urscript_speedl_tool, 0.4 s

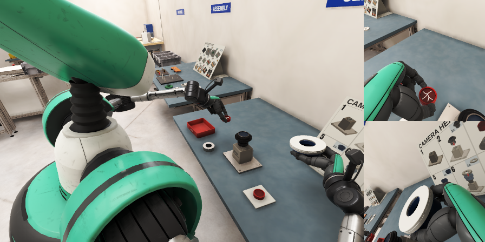R 344 409 484, -41 18 90, 91 8 40, 68, tips 17 13 125, 25 89 126, 4 103 125, -12 103 122, -28 101 104. L 158 422 769, 52 84 -17, -27 -2 -96, 21, tips 15 -21 124, 15 -69 125, 6 -45 62, -10 -41 57, -22 -42 51. Base. Camera 596, -4 49 87, 100 8 0

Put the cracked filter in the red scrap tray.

speedl(in_tool([0.000, 0.000, 0.000, 0.00, 0.00, 0.00]), a=5) # right
rq_move(114) # right
set_thumb([0.000, 0.000, 0.000]) # right
set_index([0.000, 0.000, 0.000]) # right
set_middle([0.000, 0.000, 0.000]) # right
set_ring([0.000, 0.000, 0.000]) # right
set_little([0.000, 0.000, 0.000]) # right
speedl(in_tool([-0.159, -0.140, -0.007, 0.21, -0.06, -0.28]), a=5) # left
rq_move(240) # left
set_thumb([0.000, 0.000, 0.000]) # left
set_index([0.000, 0.000, 0.000]) # left
set_middle([0.000, 0.000, 0.000]) # left
set_ring([0.001, -0.002, -0.002]) # left
set_little([0.000, 0.000, 0.000]) # left
set_base([0.000, 0.000, 0.000])
